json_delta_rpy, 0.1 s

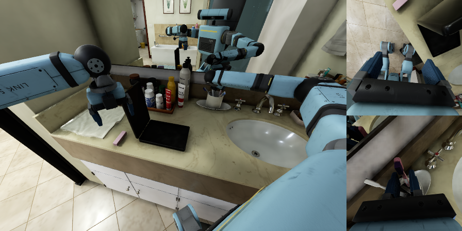R 603 -691 156, 10 -81 -58, -99 -11 -1, 24. L 510 -28 252, 0 0 -100, 0 -100 0, 94. Camera 141 -43 510, 66 -39 -64, -51 -86 0

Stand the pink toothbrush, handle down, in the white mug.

{}
